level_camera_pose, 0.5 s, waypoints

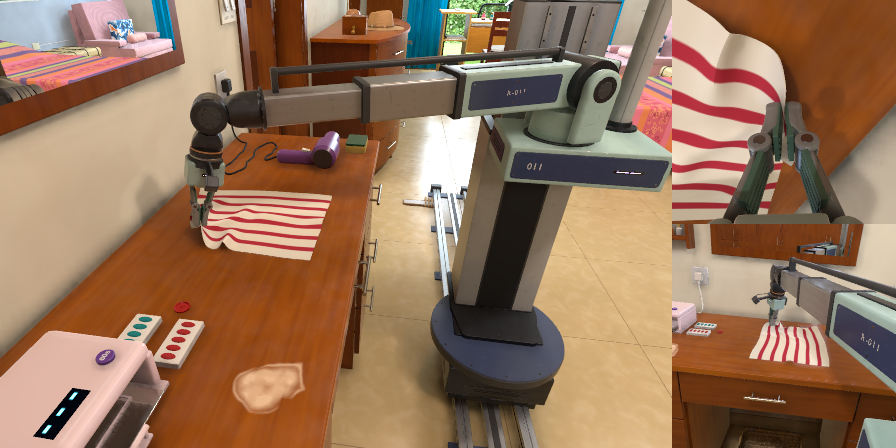R -291 454 771, -21 97 -10, -88 -24 -41, 3. Base. Camera 505, 0 52 86, 100 -1 0
R427614443479597490412476459003 B500500500

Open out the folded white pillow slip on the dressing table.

R444606439438578499422438497006
